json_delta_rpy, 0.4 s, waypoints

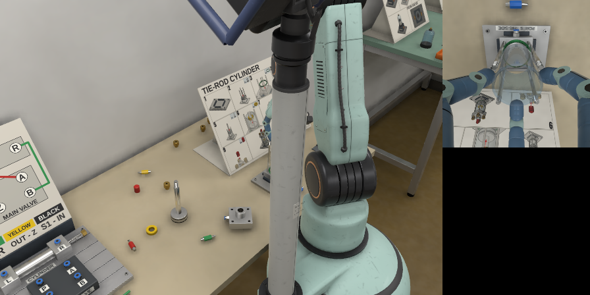R 321 -149 151, 0 1 -100, 36 93 1, 50, tips 0 -36 146, 33 19 147, -21 13 147. Base. Camera -405 609 916, 64 -47 -61, -60 -80 0

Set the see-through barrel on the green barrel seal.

{"arm": {"position": {"x": 0.3, "y": -0.2, "z": -28.2}, "rotation": {"roll": -0.6, "pitch": -0.1, "yaw": 0.4}, "grip": 0.25, "thumb": {"thumb_x": 0.0, "thumb_y": 6.4, "thumb_z": -1.7}, "index": {"index_x": -9.0, "index_y": -5.9, "index_z": -2.1}, "middle": {"middle_x": 7.1, "middle_y": -4.3, "middle_z": -3.4}}, "base": {"forward": -0.1, "left": 0.0, "turn_left": 0.0}}
